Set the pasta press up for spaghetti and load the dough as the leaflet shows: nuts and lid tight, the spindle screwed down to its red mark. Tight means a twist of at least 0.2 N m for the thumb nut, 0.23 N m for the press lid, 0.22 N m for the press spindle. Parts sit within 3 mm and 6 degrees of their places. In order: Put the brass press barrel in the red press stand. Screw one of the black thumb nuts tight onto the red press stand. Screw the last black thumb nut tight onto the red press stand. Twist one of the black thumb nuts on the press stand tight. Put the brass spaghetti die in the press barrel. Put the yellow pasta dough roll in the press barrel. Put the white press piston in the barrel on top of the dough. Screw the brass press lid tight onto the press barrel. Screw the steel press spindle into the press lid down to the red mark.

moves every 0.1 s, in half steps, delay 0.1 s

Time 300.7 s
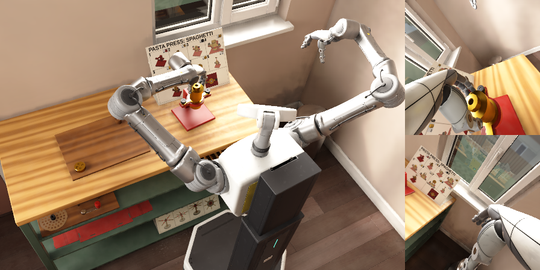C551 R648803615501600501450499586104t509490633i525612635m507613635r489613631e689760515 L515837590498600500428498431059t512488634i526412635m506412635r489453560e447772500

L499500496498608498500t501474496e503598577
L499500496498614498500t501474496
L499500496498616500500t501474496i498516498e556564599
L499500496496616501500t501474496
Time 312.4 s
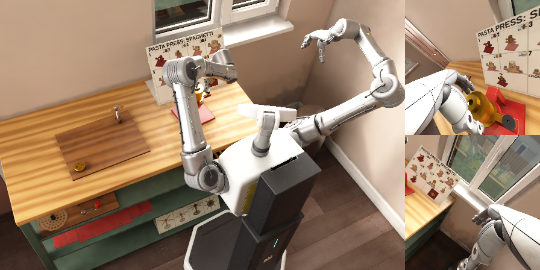C551 R647803615501600501450499586104t509490633i525612635m507613635r489613631e688760515 L513837589501600500598499482073t511494634i525404636m507405636r489457571e496749516

Lt500501500i500510500m500505500
Lt500499500i500500499m500501500
Lt501486499i499504499m500506498r500500499
Lt502472497i499509499m500512497r500500497
Lt503466494i499514499m500515496
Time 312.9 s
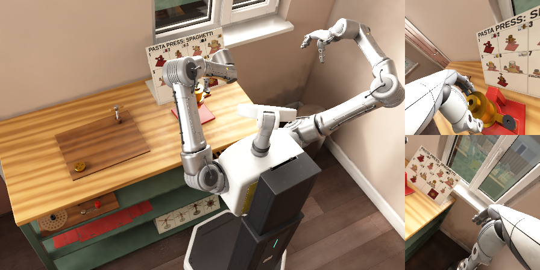C551 R647803615501600501449499586104t509490633i525612635m507613635r489613631e688760515 L513837589501600500598499482061t512489634i525412635m507412635r489457570e496749516

Lt502468494r500500497
L496500497500518500500t503467493i499517498m499518496r500500497
L496500497500548500500t502467494r500500497
L496500497500578500500t502467494r500500497
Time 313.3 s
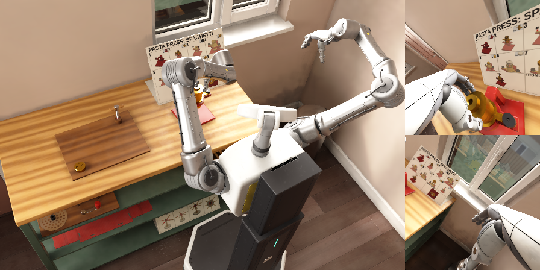C551 R648803615501600501449499586104t509490633i525612635m507613635r489613631e688760515 L513837589501600500596499473059t512488634i526412635m506412635r489457566e495748516

L496500497500600498500t503466493i498515498m500517496r500499497e406506455
L496500497500612498500t503466493r500499497
L499500496500616498500t503466493m500516496e382534448
L497500495500616498500t503466493r500499498
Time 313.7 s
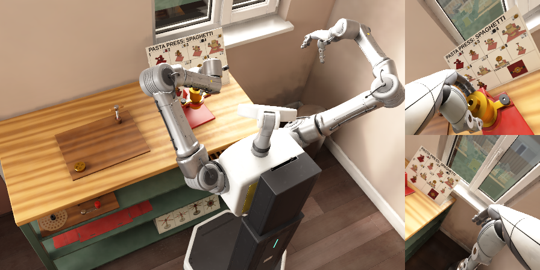C551 R647803615501600501449499586104t509490633i525612635m507613635r489613631e688760515 L514837590500600498544498410059t512488634i526413635m506413635r489456562e471752505

L497500495500616498500t502466493e404548455
L496500497500606498500t502466493r500499499
L496500497501594496500t502466493r500498499
L494500497501586496500t502466493
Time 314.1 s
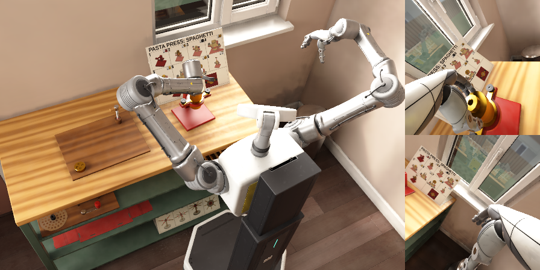C551 R647803615501600501449499586104t509490633i525612635m507613635r489613631e688760515 L515837590499600498477498403059t512488634i526412635m507412635r489455561e458758498

L494500499500582498500t502467493i499516498e452566513
L494500499500582498500t502467493
L494500499500586498500t502467493i498516498
L496500499498598500500t502467494
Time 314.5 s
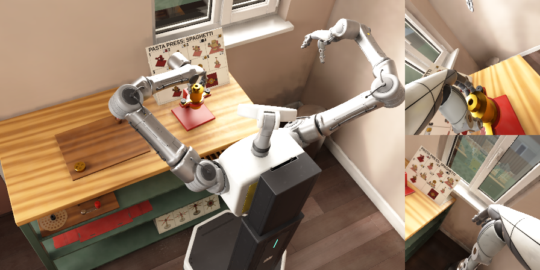C551 R647803615501600501449499586104t509490633i525612635m507613635r489613631e689760515 L515837590499600500425499434059t512487634i527412635m507412635r489453560e448771500

L496500499498608500500t502467494e508596582
L496500499498614500500t502468494i498517498m500518496
L498500500498616500500t502468494e558560596
L498500500498618500500t502468494m500519496
